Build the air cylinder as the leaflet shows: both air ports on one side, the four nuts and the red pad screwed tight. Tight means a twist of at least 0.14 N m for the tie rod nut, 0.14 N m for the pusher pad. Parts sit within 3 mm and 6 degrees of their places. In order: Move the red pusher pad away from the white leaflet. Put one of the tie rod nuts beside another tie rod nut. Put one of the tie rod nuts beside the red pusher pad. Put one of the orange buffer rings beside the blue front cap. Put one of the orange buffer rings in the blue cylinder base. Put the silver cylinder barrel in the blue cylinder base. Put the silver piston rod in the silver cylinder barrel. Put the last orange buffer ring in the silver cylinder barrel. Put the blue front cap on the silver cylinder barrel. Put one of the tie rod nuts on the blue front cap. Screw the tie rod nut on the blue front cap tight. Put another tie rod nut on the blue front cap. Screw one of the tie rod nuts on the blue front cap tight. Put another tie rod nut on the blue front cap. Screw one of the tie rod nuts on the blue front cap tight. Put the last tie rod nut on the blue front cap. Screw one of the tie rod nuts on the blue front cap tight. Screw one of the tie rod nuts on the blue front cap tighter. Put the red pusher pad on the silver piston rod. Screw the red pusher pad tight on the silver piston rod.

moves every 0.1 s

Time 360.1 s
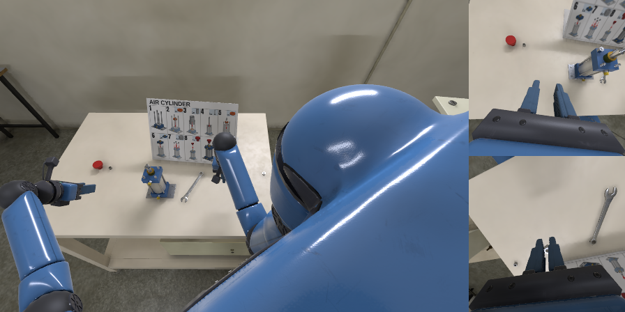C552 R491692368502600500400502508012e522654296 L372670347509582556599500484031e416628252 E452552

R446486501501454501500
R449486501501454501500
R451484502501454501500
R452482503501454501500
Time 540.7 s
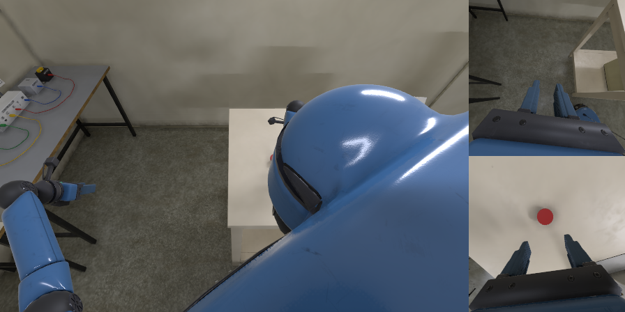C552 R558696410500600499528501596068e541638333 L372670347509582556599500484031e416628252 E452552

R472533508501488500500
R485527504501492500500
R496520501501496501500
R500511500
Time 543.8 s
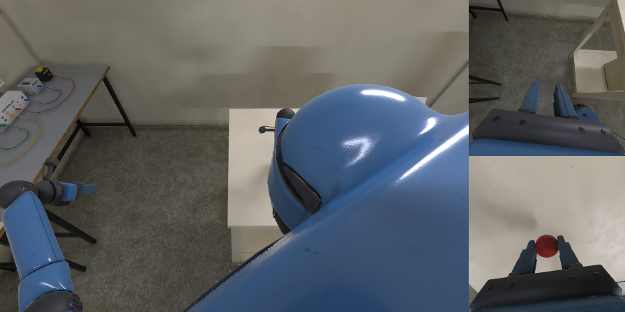C552 R553705413500600500509500600042e539637334 L372670347509582556599500484031e416627251 E452552

R546457487500463500500
R551461484500464500500
R553465483499466500500
R554467482499468499500
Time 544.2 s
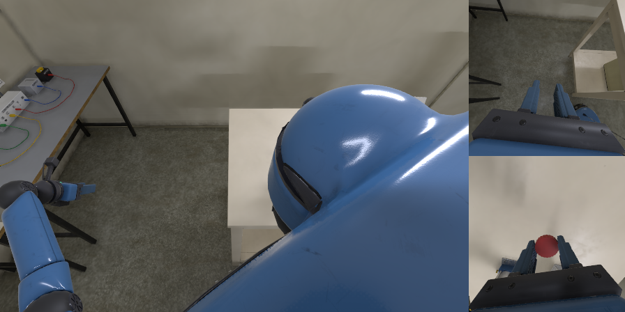C552 R576686406500600501451499587042e548637332 L372670347509582556599500484031e415627252 E452552

R555467481500469499500
R555468481500469499500
R555468482500469499500
R555468482501469498500
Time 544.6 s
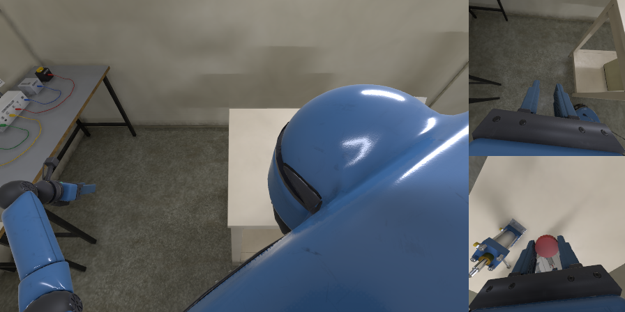C552 R600671398501600501416500554042e560633331 L372670347509582556599500484031e416627251 E452552

R555468481501468497500
R553469479501466497500
R549474476500462497500
R544481474498459498500
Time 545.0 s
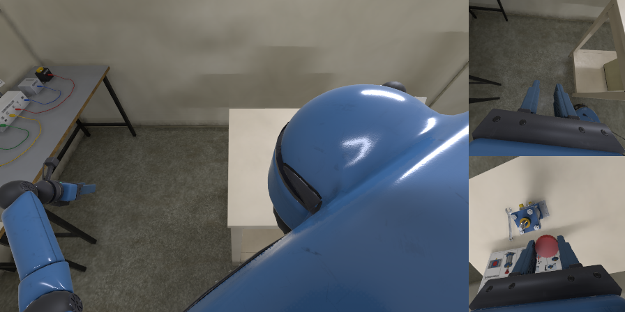C552 R624658389503600504400503504042e572627330 L372670347509582556599500484031e415627251 E452552

R532492478497459500500
R519504484497463502500
R508512492497477501500
R502513498499491500500
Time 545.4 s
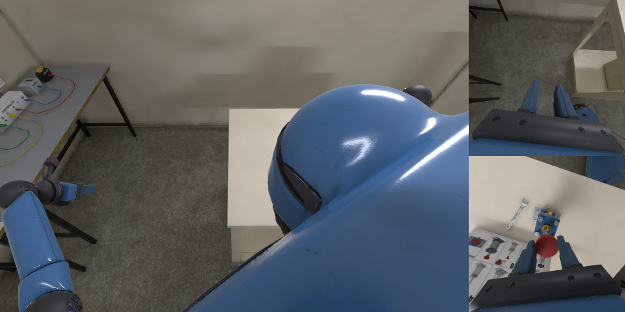C552 R634659381500600500411500454042e578623328 L372670347509582556599500484031e415628252 E452552

R500509500500497500500
R499504499
hold
hold
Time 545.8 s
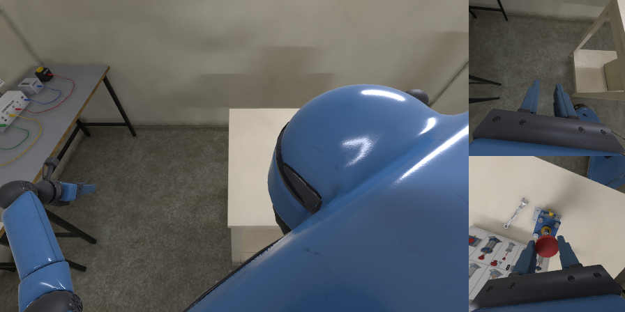C552 R634661381500600500412500452042e578624327 L372670347509582556599500484031e416627251 E452552

hold
hold
R501500501
R502501501
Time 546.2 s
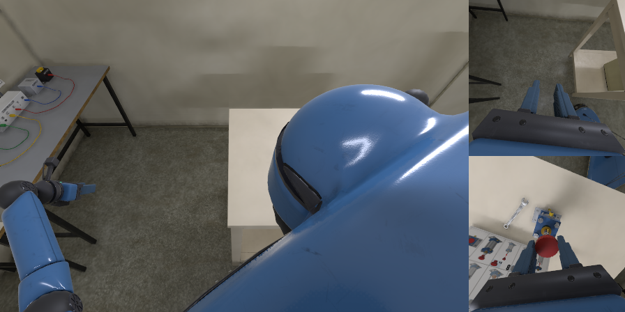C552 R634662381500600500412500452042e578624328 L372670347509582556599500484031e416627251 E452552

R502503500
R501505499
R500507499
R500507500
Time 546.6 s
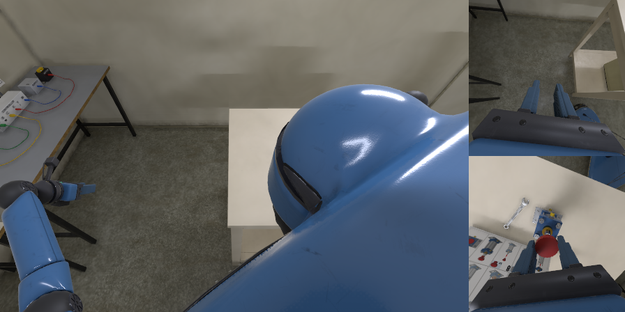C552 R634663381500600500412500452042e578624328 L372670347509582556599500484031e416627251 E452552

hold
hold
hold
R500502500
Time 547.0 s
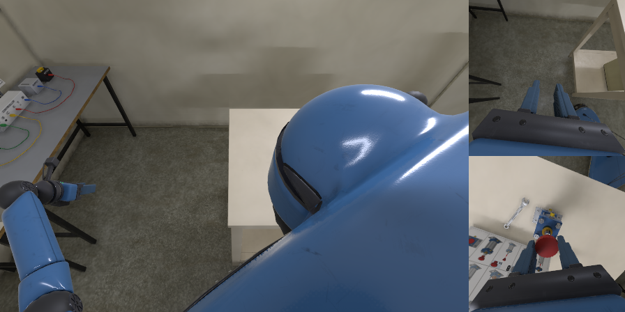C552 R635663382500600501412501452042e579624328 L372670347509582557599500484031e416628252 E452552

R500497501
hold
R500496500
hold
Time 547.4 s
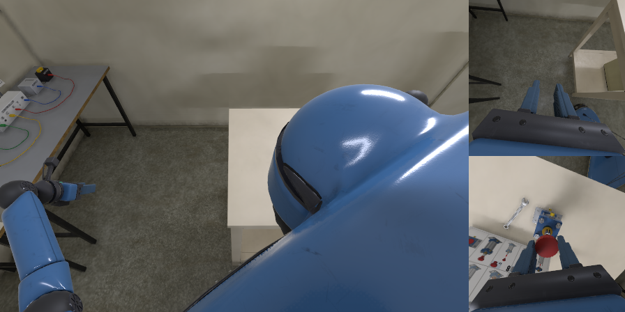C552 R634663381500600500412500452042e578624328 L372670347509582556599500484031e415627251 E452552

hold
hold
hold
R499500500
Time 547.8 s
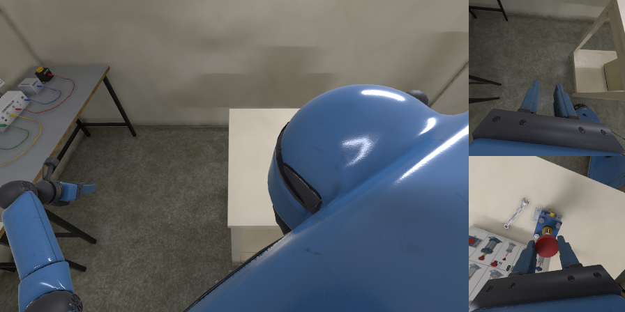C552 R634662381500600500412500452042e578624328 L372670347509582556599500484031e416627251 E452552

R498501499
R499504499
R500507500
R500507500
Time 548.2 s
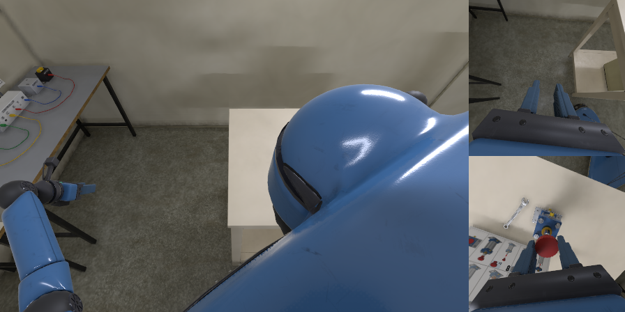C552 R634663382500600501412501452042e579624328 L372670347509582556599500484031e416628252 E452552

hold
hold
R500503501
R500499500
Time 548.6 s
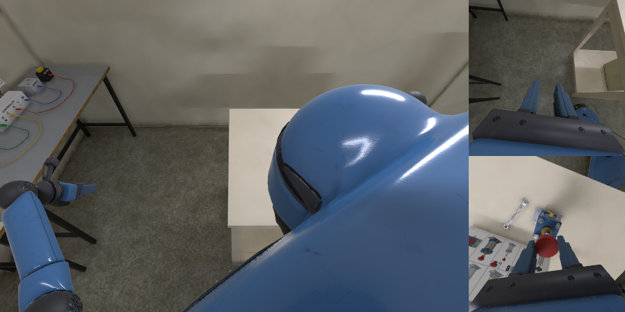C552 R634663382500600501412501452042e578624328 L372670347509582556599500484031e416628252 E452552

R500498500
hold
hold
hold
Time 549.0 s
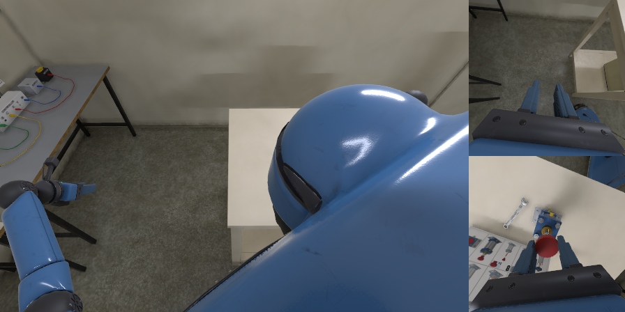C552 R634663381500600500412500452042e578624327 L372670347509582556599500484031e415627251 E452552

hold
hold
hold
R500501501
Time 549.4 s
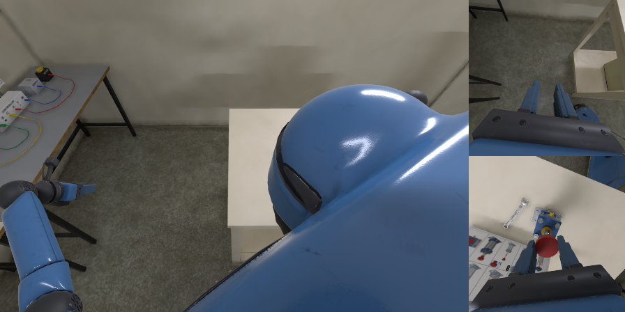C552 R634663381500600500412500452042e578624328 L372670347509582556599500484031e416627251 E452552

R500504501
R500506500
R500507499
hold
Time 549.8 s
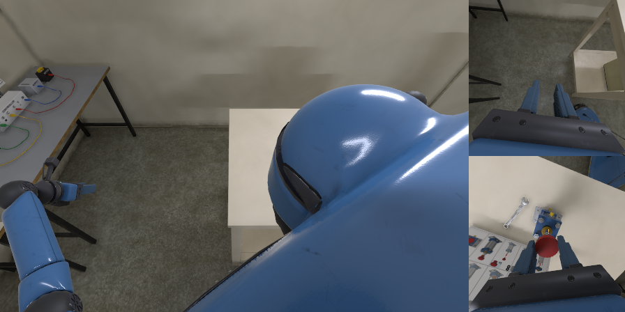C552 R635663382501600501412501452042e579624329 L372670347509582557599500484031e416628252 E452552

hold
hold
R500502500
R500498500
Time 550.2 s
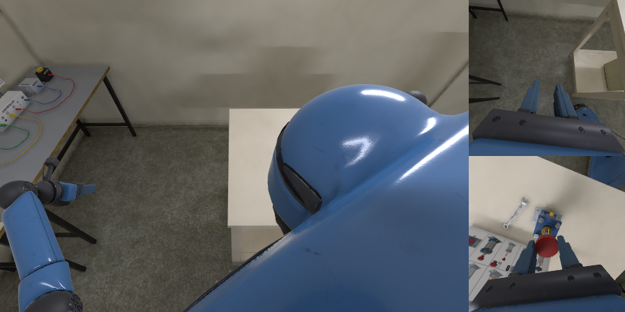C552 R634663382500600500412500452042e578624328 L372670347509582556599500484031e416627252 E452552

R500497500
hold
R500498499
hold
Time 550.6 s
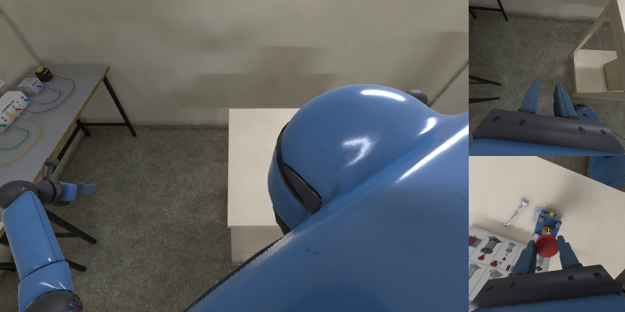C552 R634662382500600500412500452042e578624328 L372670347509582556599500484031e416627251 E452552

hold
hold
R501501499
R501502497
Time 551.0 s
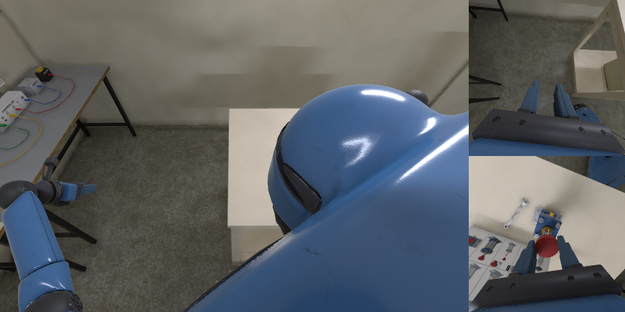C552 R634662381500600500412500452042e578624328 L372670347509582556599500484031e416627251 E452552

R500504498
R500506499
R500505499
hold
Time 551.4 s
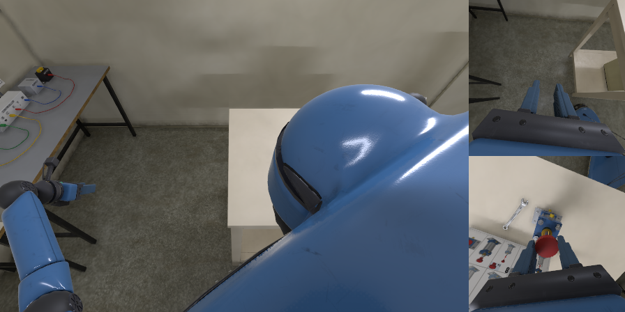C552 R634665381500600500412500452042e578624327 L372670347509582556599500484031e416627251 E452552

hold
R500499500
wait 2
R500502500
R500504500500503500500
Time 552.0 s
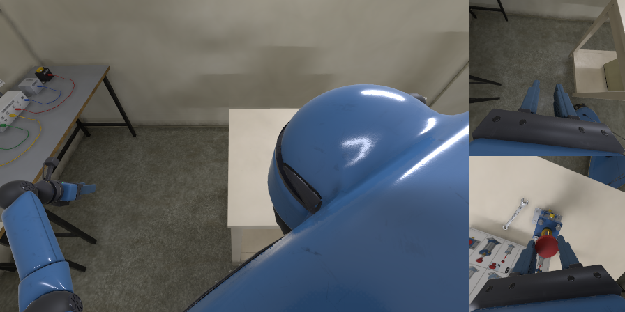C552 R634665381500600500412500452042e578625327 L372670347509582556599500484031e416628251 E452552

R500504500500523500500
R500503500500545500500
R500503500500554500500
R501503500500555500500
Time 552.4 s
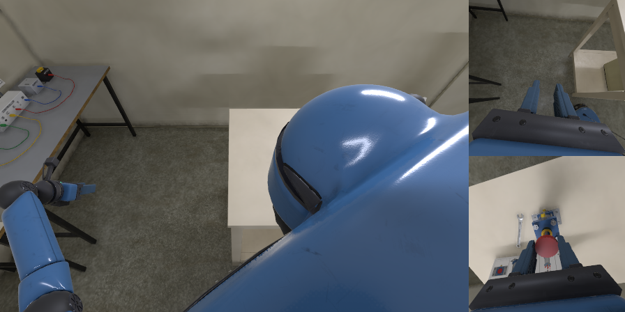C552 R634665381500600500401500516042e578625327 L372670347509582556599500484031e416628252 E452552

R501503500500555500500
R501503500500555500500
R501503500500556500500
R501503499500556500500
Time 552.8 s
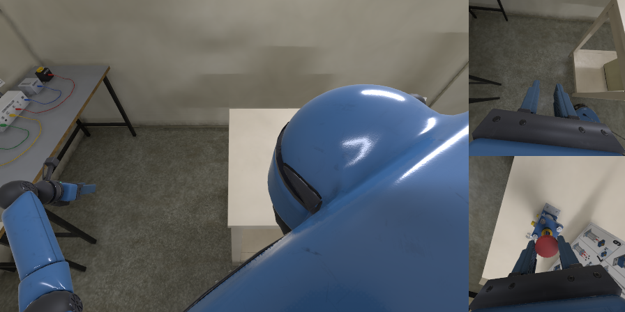C552 R635665381500600500447500585042e578624328 L372670347509582556599500484031e416628252 E452552

R501503499500555500500
R501503499500555500500
R501503499499556500500
R501503499499556500500
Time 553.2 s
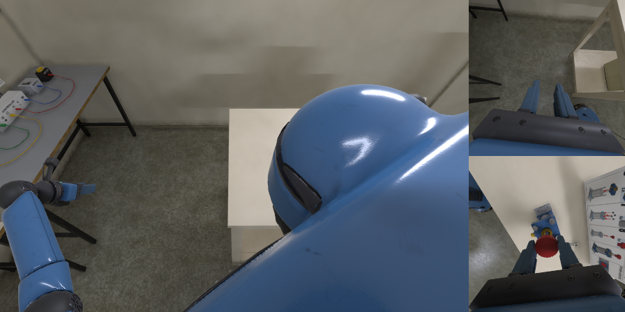C552 R635665381500600500528500596042e578624327 L372670347509582556599500484031e416628252 E452552

R501503498500556500500
R500503498500556500500
R500504498499555500500
R500504498500555500500
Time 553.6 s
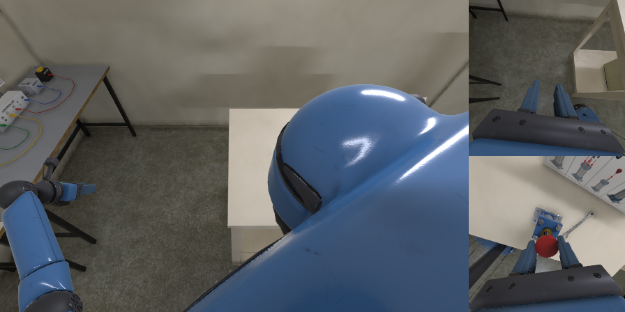C552 R634665381500600500590500543042e578625327 L372670347509582556599500484031e416627251 E452552

R500504498500556500500
R500503498499556500500
R500502498500555500500
R500500498500551500500
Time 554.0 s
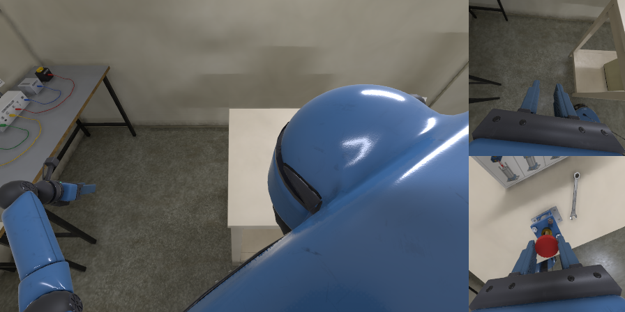C552 R634665381500600501592500462042e578625327 L372670347509582556599500484031e416627251 E452552

R500500498499532500500
R500499498499512500500
hold
hold
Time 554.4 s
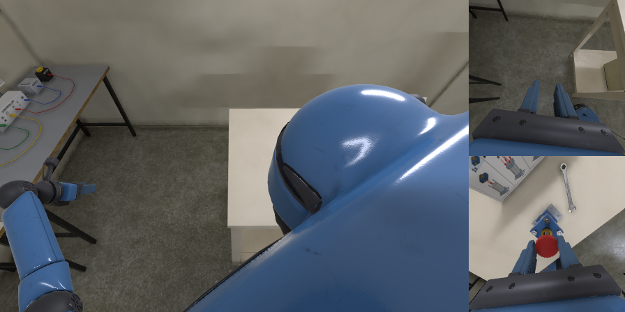C552 R634665381500600500583500445042e578625327 L372670347509582556599500484031e416627251 E452552

R500500498500500500514
R500500498500500500513
hold
R500499499
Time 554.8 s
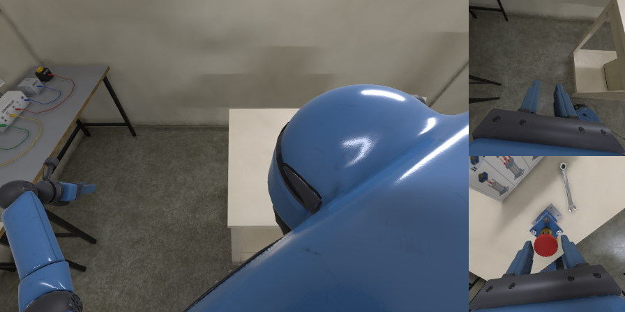C552 R634665380500600501583500445055e578625327 L372670347509582556599500484031e416627251 E452552

R500499500500496500500
R500499501500475500500
R500500501500453500500
R500500500500444500500
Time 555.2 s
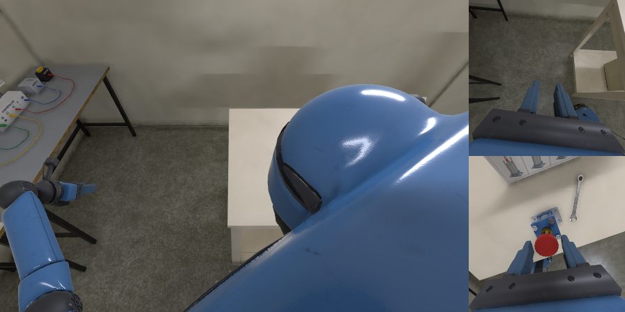C552 R634665381500600500600500490055e578625327 L372670347509582556599500484031e416627251 E452552

R500499500500442500500
R500499500500442500500
R500500500500442500500
R500500500500442500500
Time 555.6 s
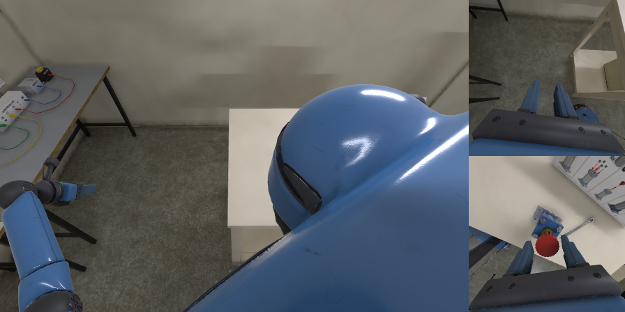C552 R634665381500600500570500572055e578625327 L372670347509582556599500484031e416627251 E452552

R500500500500442500500
R500500499500442500500
R500500499500442500500
R500499500500442500500
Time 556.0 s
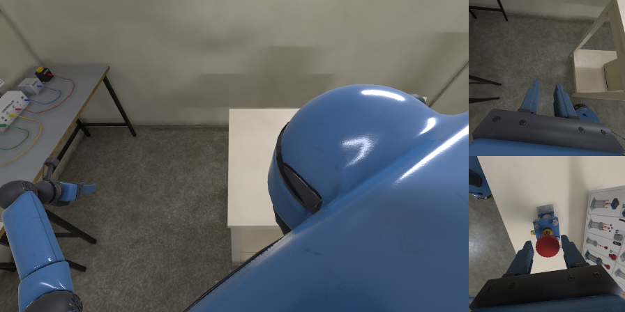C552 R634665381500600500487500599055e578625327 L372670347509582556599500484031e416627251 E452552

R500499500500442500500
R500500500500442500500
R500500500500442500500
R500500500500442500500
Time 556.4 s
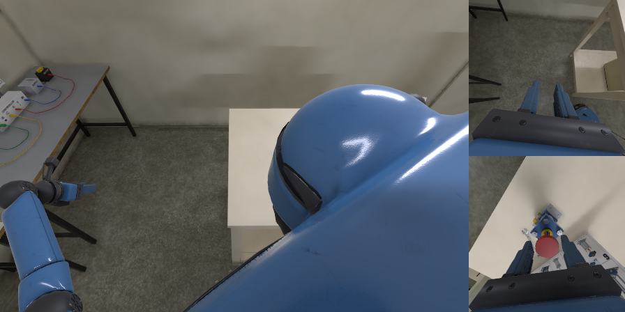C552 R634665381500600500414500552055e578625327 L372670347509582556599500484031e416627251 E452552

R500499499500442500500
R501499499500442500500
R501500500500442500500
R500500500500442500500
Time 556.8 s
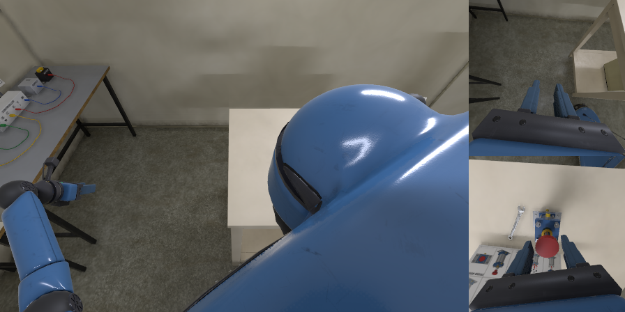C552 R634665381500600500403500476055e578624327 L372670347509582556599500484031e416627251 E452552

R500500500500442500500
R500500500500442500500
R500500500500442500500
R500500500500442500500
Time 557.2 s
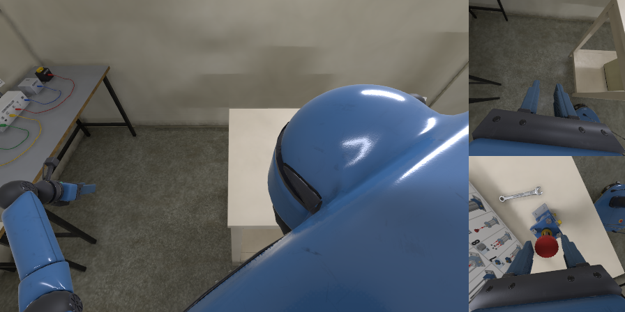C552 R634665381500600500458500409055e578624327 L372670347509582556599500484031e416627251 E452552

R500499500501442500500
R500499499501442500500
R500500499500447500500
R500500500500467500500
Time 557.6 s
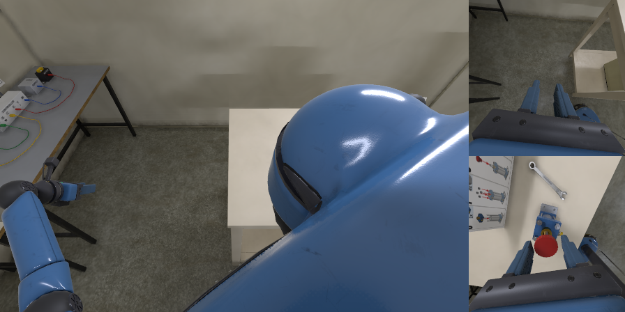C552 R634665381500600500542500409055e578625327 L372670347509582556599500484031e416627251 E452552

hold
hold
R500500499500500500500
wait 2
R500499500500500500460
R500499500500500500460
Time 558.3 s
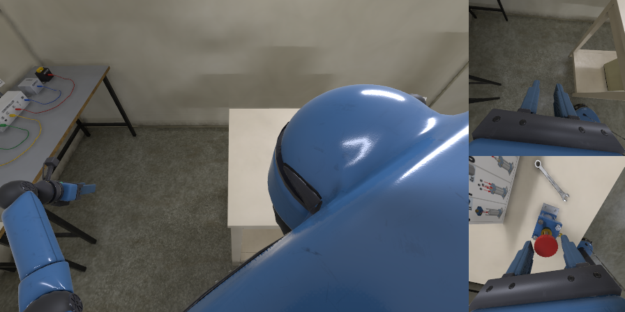C552 R634665381500600500551500414055e578625327 L372670347509582556599500484031e416627251 E452552

R500500500500500500460
R500500500
R500500500500500500460
R500499500500500500490
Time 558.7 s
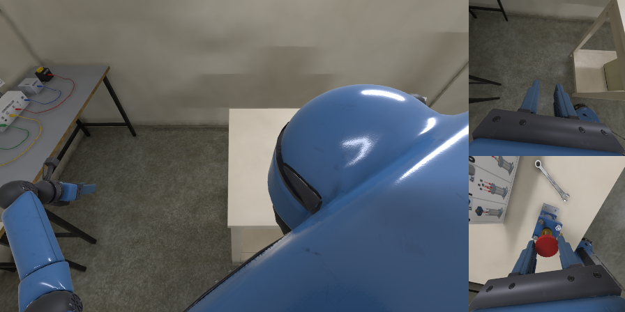C552 R634665381500600500551500414043e578624327 L372670347509582556599500484031e416627251 E452552

R500500500500504500490
R500502500500525500490
R500504499500547500500
R500504499500556500500
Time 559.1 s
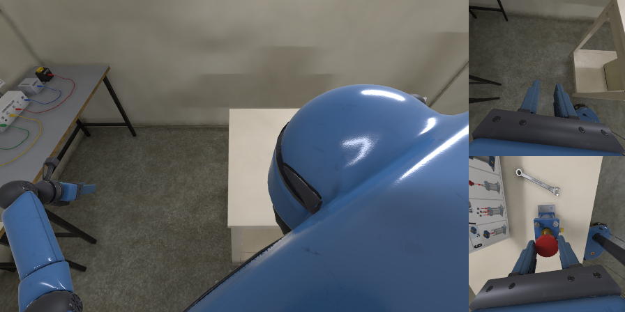C552 R634665381500600500505500400043e578624328 L372670347509582556599500484031e416628252 E452552

R500505500500558500500
R500505500500559500500
R500505500500559500500
R501505500499559500500
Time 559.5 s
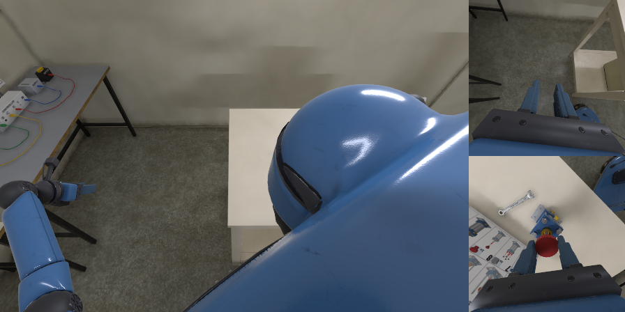C552 R634665381500600501425500434043e578625328 L372670347509582556599500484031e416628252 E452552

R501505500499559500500
R500505499500559500500
R500505499500558500500
R500505499499558500500
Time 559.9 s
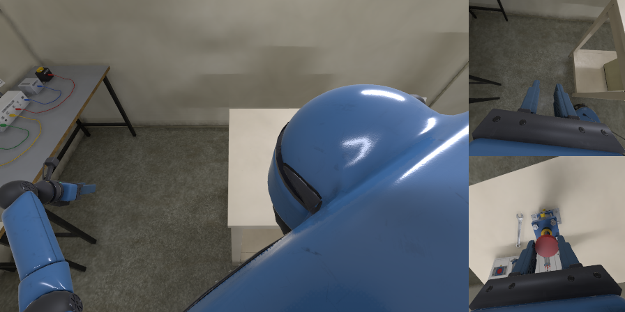C552 R634666381500600501401500517043e578625327 L372670347509582556599500484031e416628252 E452552

R500505499499559500500
R500505499499559500500
R500505499499559500500
R500505499499559501500
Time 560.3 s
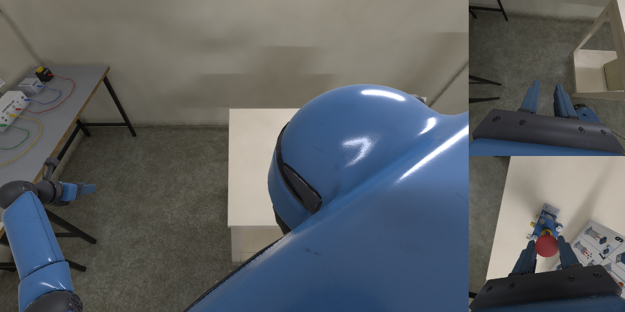C552 R634666381500600501452500588043e578625327 L372670347509582556599500484031e416628252 E452552

R500505499499558501500
R500505499499558501500
R500505499499559501500
R500505499499559501500
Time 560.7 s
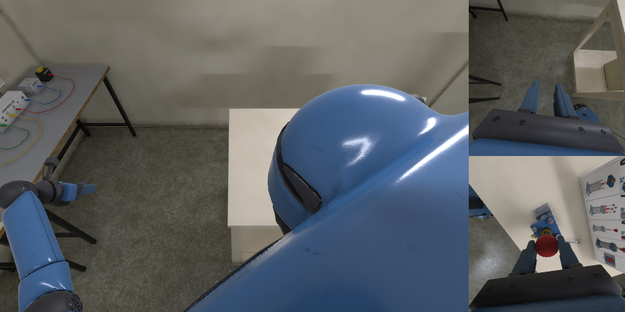C552 R635666381500600500539500592043e578625328 L372670347509582556599500484031e416628252 E452552

R499505499499559500500
R499505499500558500500
R500505499500559501500
R500505499500559501500
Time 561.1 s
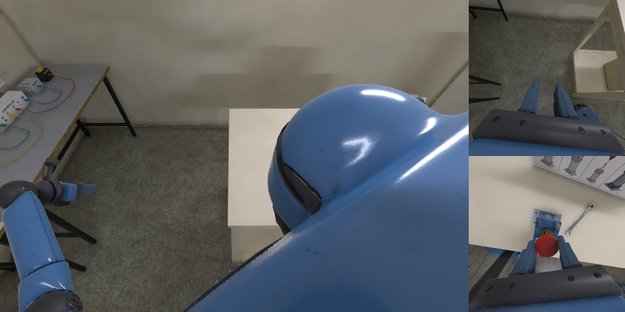C552 R635666381500600500596500527043e578625327 L372670347509582556599500484031e416627252 E452552

R500504500500558501500
R499502500500558501500
R499500500500555501500
R500500500500534500500
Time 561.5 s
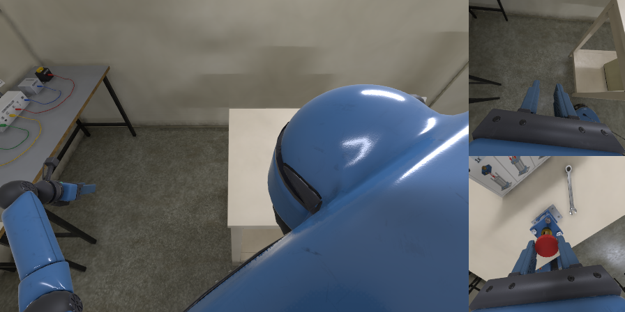C552 R634666381500600500586500448043e578625327 L372670347509582556599500484031e416627251 E452552

R500499500500511500500
hold
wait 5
R500498500500500500514
R500498500500500500512
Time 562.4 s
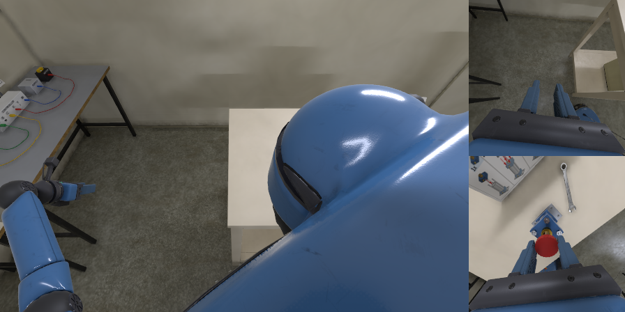C552 R634666381500600500584500445043e578625327 L372670347509582556599500484031e416627251 E452552

hold
hold
R499500499
hold
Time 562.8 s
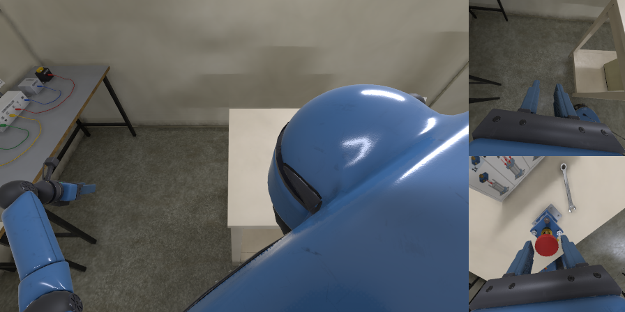C552 R634665381500600500584500445055e578625327 L372670347509582556599500484031e416627251 E452552

R500500500500487500500
R500500500500463500500
R500500500500447500500
R500500499500443500500
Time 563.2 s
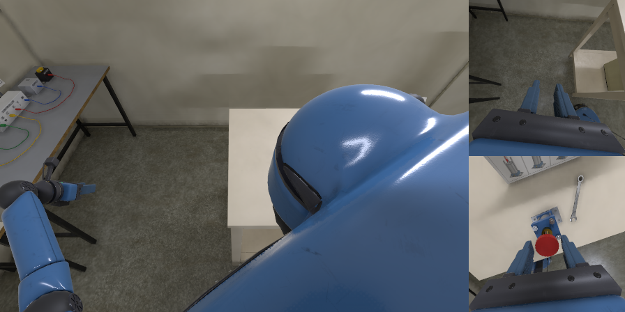C552 R634665381500600500600500491055e578625327 L372670347509582556599500484031e416627251 E452552

R500500499500442500500
R500500499500442500500
R500500500500442500500
R500500500500442500500
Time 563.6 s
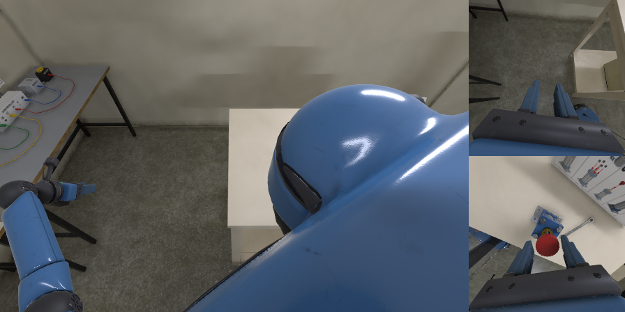C552 R634665381500600500577500563055e578625327 L372670347509582556599500484031e416627251 E452552

R500499500499442500500
R501499500499442500500
R500500500500442500500
R500500499500442500500
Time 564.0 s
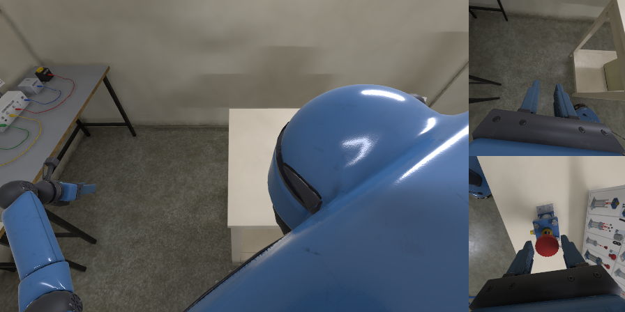C552 R634665381500600500487500599055e578625327 L372670347509582556599500484031e416627251 E452552

R500500499500442500500
R500499500500442500500
R500500500500442500500
R500500500500442500500
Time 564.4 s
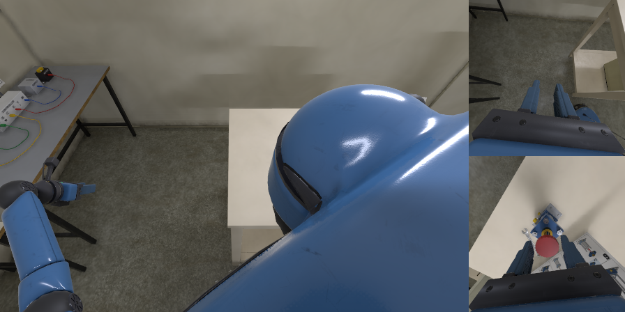C552 R634665381500600500415500552055e578625327 L372670347509582556599500484031e416627251 E452552

R500500500500442500500
R500499500499442500500
R500499499499442500500
R500500499500442500500
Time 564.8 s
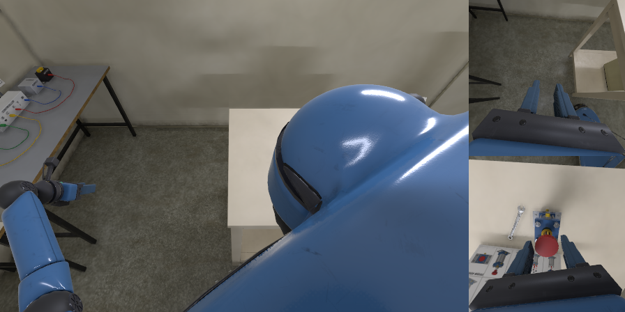C552 R634665381500600500406500466055e578625327 L372670347509582556599500484031e416627251 E452552

R500500500501442500500
R500500500500442500500
R500500499500442500500
R500499500500442500500
